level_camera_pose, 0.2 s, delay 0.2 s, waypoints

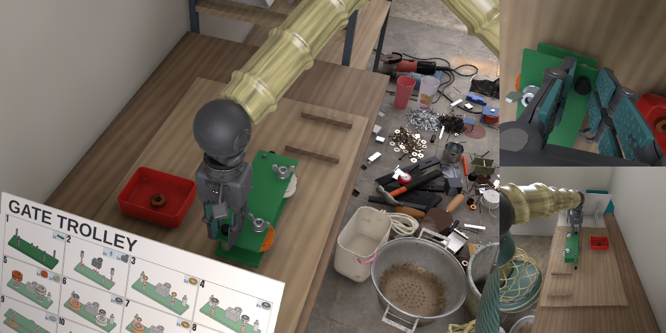R -35 787 622, 0 100 0, -94 0 34, 26. Camera 875, 1 72 70, 100 -1 0
R491697405500600500406500534026

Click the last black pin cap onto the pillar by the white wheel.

R492690407500600500406500534025
